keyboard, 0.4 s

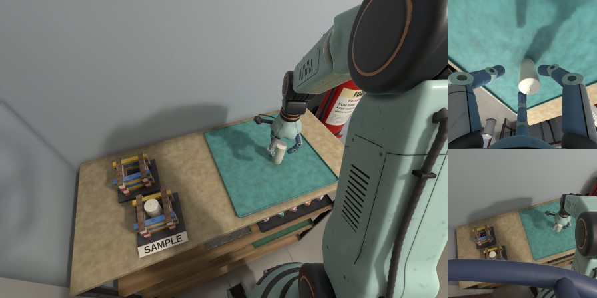R 194 545 449, 0 100 0, 69 0 72, 62, tips 0 -41 143, 33 19 147, -33 18 147. Base. Head -22 51. Camera 1533, 0 77 63, 100 0 0

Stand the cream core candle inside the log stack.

> x3 thumb 0 2 -2 index -5 -3 -6 middle 4 -2 -6
